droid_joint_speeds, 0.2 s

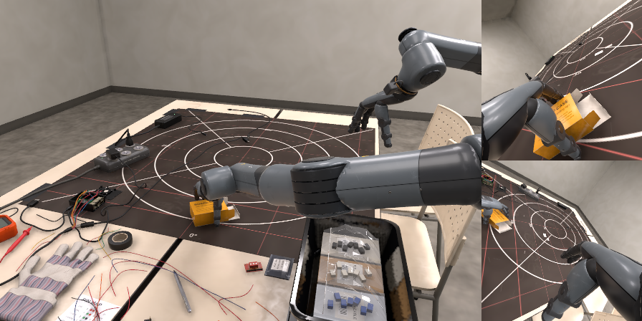R joints 91 34 -63 97 -120 93 -102, 507 88 275, 0 0 -100, 100 0 0, 96, tips 17 -13 122, 29 106 124, 6 107 125, -18 107 121. L joints 51 64 -69 62 95 -17 -7, 727 453 30, 23 -4 -97, -96 15 -24, 94, tips 17 9 123, 28 -101 125, 6 -103 125, -18 -103 121. Torso joints 585. Camera -150 796 619, 81 -41 -42, -45 -89 0

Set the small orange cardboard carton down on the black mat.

[0.00, 0.00, 0.00, 0.00, 0.00, 0.00, 0.00, 0.00, 0.000, 0.000, 0.000, 0.000, 0.000, 0.000, 0.000, 0.000, 0.000, 0.000, 0.000, 0.000, 0.00, -0.02, 0.01, -0.03, 0.01, -0.01, -0.03, 0.02, 0.000, 0.000, 0.000, 0.000, 0.000, 0.000, 0.000, 0.000, 0.000, 0.000, 0.000, 0.000, 0.000]
